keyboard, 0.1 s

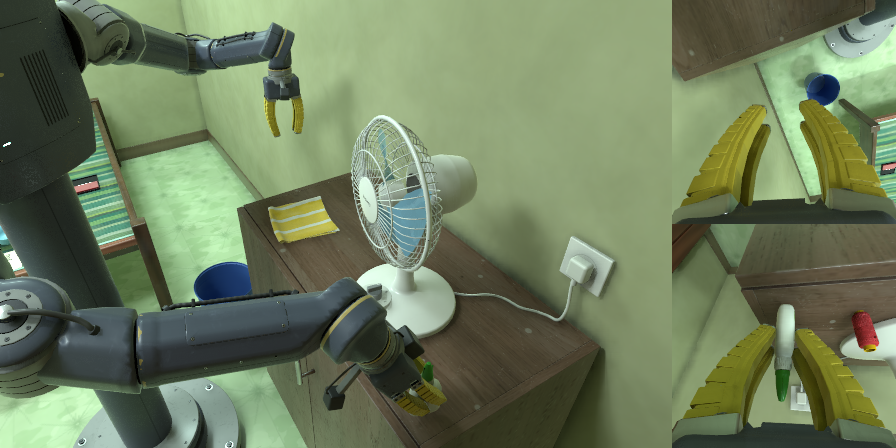R 119 624 421, 51 85 15, -28 0 96, 21. L -159 546 1218, 1 100 -7, -95 -1 -30, 41. Camera 1485, -2 58 81, 100 3 0

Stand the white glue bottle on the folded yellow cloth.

R> a11 r16 w8 x17 L> x1
